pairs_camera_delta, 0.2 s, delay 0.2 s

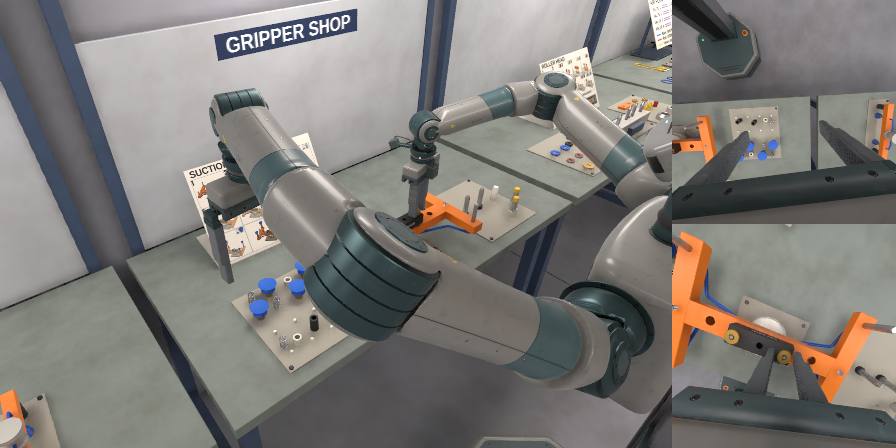R 236 -43 1316, 2 80 60, 61 -48 63, 35. L -132 56 791, 2 80 59, -73 42 -55, 128. Base. Camera 887, -2 -81 -59

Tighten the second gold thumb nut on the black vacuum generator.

R: position x=+0 y=+1 z=+0 rotation rx=-1.1 ry=-44.0 rz=-32.5 | L: position x=+0 y=+0 z=+0 | base forward=+0 left=+0 turn_left=+0.0
